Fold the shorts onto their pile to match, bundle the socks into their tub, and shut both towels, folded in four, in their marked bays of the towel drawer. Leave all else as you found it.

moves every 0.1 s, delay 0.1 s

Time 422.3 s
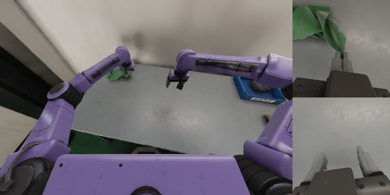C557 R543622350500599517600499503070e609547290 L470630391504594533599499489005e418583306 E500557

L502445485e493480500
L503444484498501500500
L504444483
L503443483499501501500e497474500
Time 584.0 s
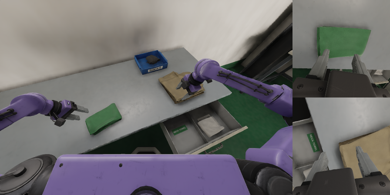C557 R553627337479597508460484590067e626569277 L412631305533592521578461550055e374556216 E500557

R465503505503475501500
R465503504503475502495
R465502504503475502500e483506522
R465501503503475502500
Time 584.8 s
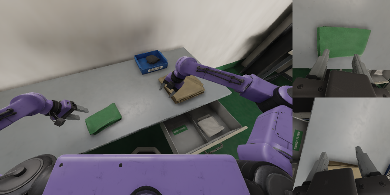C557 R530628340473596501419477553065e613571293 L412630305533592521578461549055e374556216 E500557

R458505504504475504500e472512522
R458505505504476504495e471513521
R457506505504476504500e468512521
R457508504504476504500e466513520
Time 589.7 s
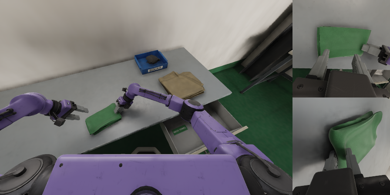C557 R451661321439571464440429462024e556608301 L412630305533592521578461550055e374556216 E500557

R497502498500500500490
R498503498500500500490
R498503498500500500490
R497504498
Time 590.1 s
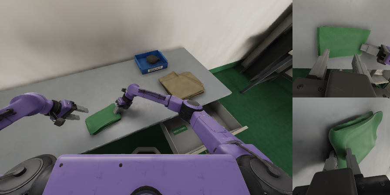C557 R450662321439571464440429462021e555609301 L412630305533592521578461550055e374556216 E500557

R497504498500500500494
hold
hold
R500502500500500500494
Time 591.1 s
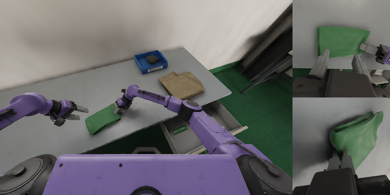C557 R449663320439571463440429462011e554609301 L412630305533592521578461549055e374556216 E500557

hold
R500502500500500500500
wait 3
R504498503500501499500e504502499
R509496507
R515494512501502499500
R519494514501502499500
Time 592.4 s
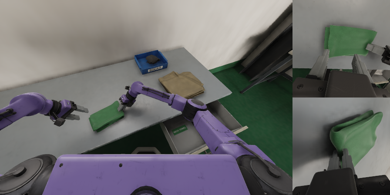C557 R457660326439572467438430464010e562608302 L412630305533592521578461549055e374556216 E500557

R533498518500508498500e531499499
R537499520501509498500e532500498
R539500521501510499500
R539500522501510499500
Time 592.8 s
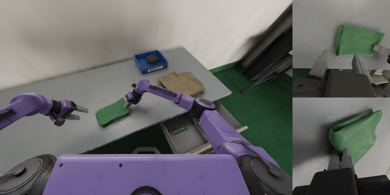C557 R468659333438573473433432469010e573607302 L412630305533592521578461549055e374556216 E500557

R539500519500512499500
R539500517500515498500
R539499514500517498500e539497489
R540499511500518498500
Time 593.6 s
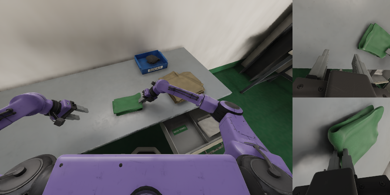C557 R495659342435576497424435495010e599603294 L412630305533592521578461549055e374556216 E500557

R540500501499518499500e535493478
R538499500499518499500e533491478
R538499497500518498500e531490477
R538499495500518498500e531489475
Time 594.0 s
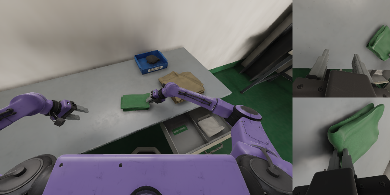C557 R508659342437577510424436511010e611601287 L412630305533592521578461549055e374556216 E500557

R537499491500518499500e529489474
R536500489499519499500e528489473
R535500487499519499500e526489472
R535500486499519499500e524489471
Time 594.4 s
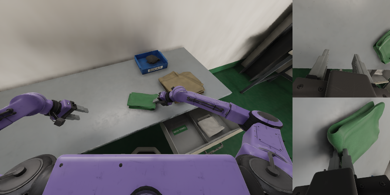C557 R521658339442578523427437527009e620597278 L412630305533592521578461549055e374556216 E500557

R534500485499518499500
R533500483499517498500
R533500481499516498500
R532500480499515498500
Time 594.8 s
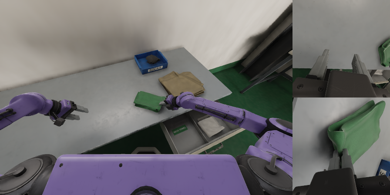C557 R532658334449579534434438542008e627593269 L412630305533592521578461549055e374556216 E500557

R532501478499514499500
R531500477499514499500
R529501474498514499500
R526501474498513499500
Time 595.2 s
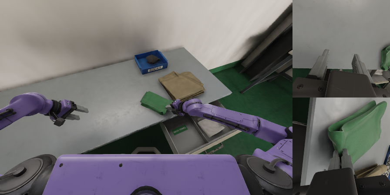C557 R542658327456580541441440553008e633587259 L412630305533592521578461549055e374556216 E500557

R518501480499510499500
hold
hold
hold
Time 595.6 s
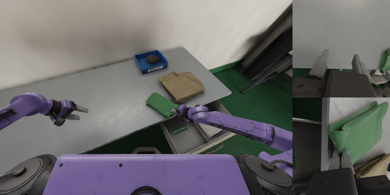C557 R548659321461581545446441560008e635584254 L412630305533592521578461549055e374556216 E500557

R500500500499500500500
hold
hold
hold
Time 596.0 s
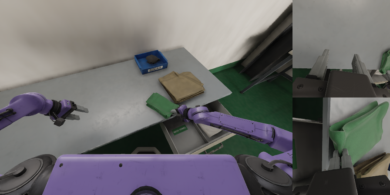C557 R548659321461581544446441560008e635584254 L412630305533592521578461549055e374556216 E500557

R510501494499503500500
R520501487499505499500
R528502481498506499500
R529502480498507499500
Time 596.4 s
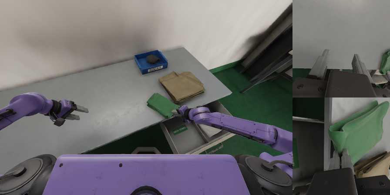C557 R552659318463581545447442562008e636580249 L412630305533592521578461550055e374556216 E500557

R529503480498507499500
R528506481497507498500
R526511481496508497500
R525518481495509497500
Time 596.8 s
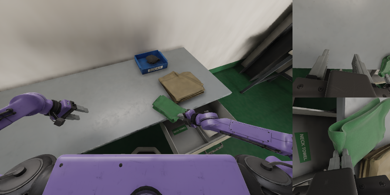C557 R561660312468583546451444567008e637574241 L412630305533592521578461550055e374556216 E500557

R523524481494509496500
R522527481494510496500
R521529481493510496500
R520530480492510496500
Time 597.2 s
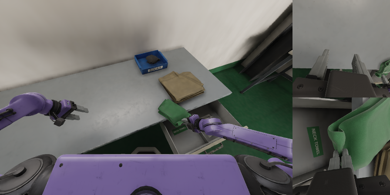C557 R569668306476587543456450575008e637573239 L412630305533592521578461549055e374556216 E500557

R519530479491509496500
R517530479491509496500
R517530478490508496500
R515530478490508496500
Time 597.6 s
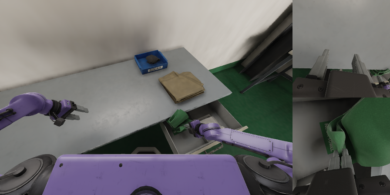C557 R575677299484592537463460584008e637575240 L412630305533592521578461549055e374556216 E500557

R514529478488506495500
R512529478487504495500
R512528478486502495500
R511526478486501495500
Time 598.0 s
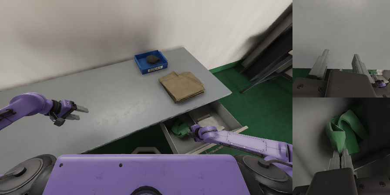C557 R579687292491596526466473590008e637579243 L412630305533592521578461549055e374556216 E500557

R507519484490501496500
R504510491
hold
hold
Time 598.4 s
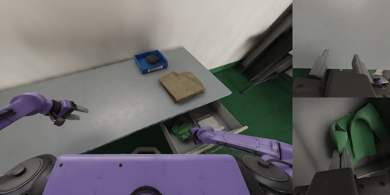C557 R582693287495599516466484593008e636581245 L412630305533592521578461550055e374556216 E500557

R500500500499500500500
hold
hold
hold
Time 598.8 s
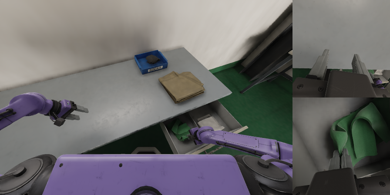C557 R582693287495599515466484593008e636581245 L412630305533592521578461550055e374556216 E500557

R497490504499499499500
R493481509498497499500
R489474513497496499500
R488473514496496499500
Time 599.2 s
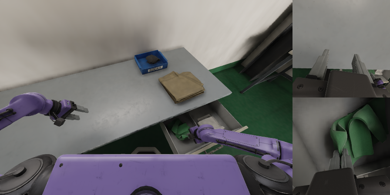C557 R580688289495599514464486592008e636580246 L412630305533592521578461549055e374556216 E500557

R488473515496496499500
R488474516496496499500
R488474517496497498500
R488475518495497498500
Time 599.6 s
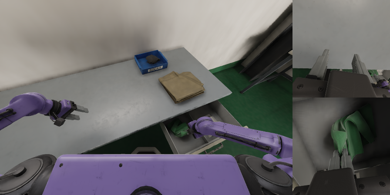C557 R576679294496599509460490591008e636580248 L412630305533592521578461549055e374556216 E500557

R487475519495497497500
R487476520494497497500
R486476520494498497500
R486478520495498498500
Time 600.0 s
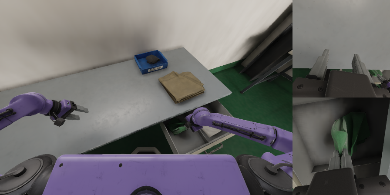C557 R572671300499600503457497590008e635583254 L412630305533592521578461549055e374556216 E500557

R490484514496499499500
R494492507498499499500
R498497502
hold
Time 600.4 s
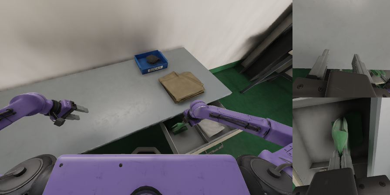C557 R569667304500600500456500590008e633584259 L412630305533592521578461550055e374556216 E500557

hold
R500500500
hold
R502503496501500501500
R506507488503500501500
R510511481504500502500
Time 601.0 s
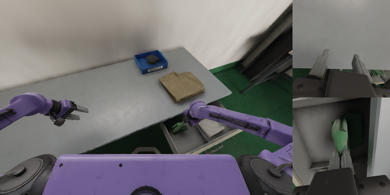C557 R570668303500600501456499590008e634583257 L412630305533592521578461550055e374556216 E500557

R512513478505500503500
R512515478505499503500
R511517478505499502500
R510519478504500502500
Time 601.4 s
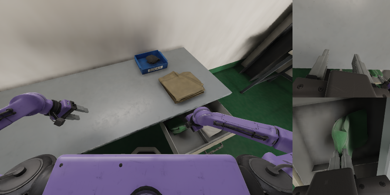C557 R573672297497600507456493590008e636580249 L412630305533592521578461549055e374556216 E500557

R510521478
R510523479
R510524480
R509525482
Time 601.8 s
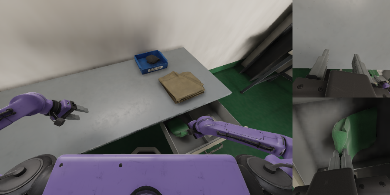C557 R577679290496599509457490590008e637579245 L412630305533592521578461549055e374556216 E500557

R508524485500499499500
R506524487498499499500
R505524489497500498500
R504525490495500498500
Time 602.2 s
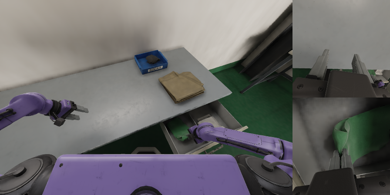C557 R579688285496600508456491590008e636581246 L412630305533592521578461549055e374556216 E500557

R503525491495500497500
R503524493495500498500
R503523495496500498500e496515510
R502521497e496515506
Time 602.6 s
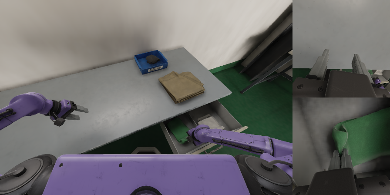C557 R580696282499600503457497590008e635585250 L412630305533592521578461550055e374556216 E500557

R501520498498500499500e496514507
R501516499
R501510500
hold
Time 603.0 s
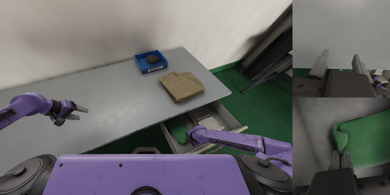C557 R581702281500600501457499590008e634589252 L412630305533592521578461549055e374556216 E500557

hold
hold
R500500499500500500506
R500498498500500500514
R501497498
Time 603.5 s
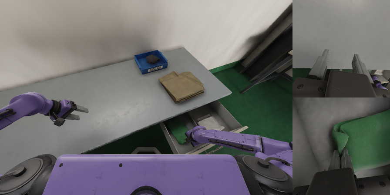C557 R581702281500600501457499590022e634589252 L412630305533592521578461549055e374556216 E500557

R501495498499500500508
R501494498
R501492498500500500506
R501489498
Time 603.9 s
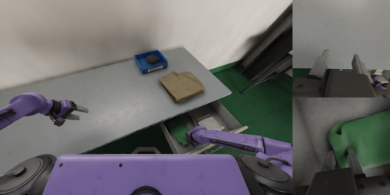C557 R581701280500600500457500590036e634588251 L412630305533592521578461549055e374556216 E500557

R501485498500500500506
R501480499
R501475500500500500504
R502470503
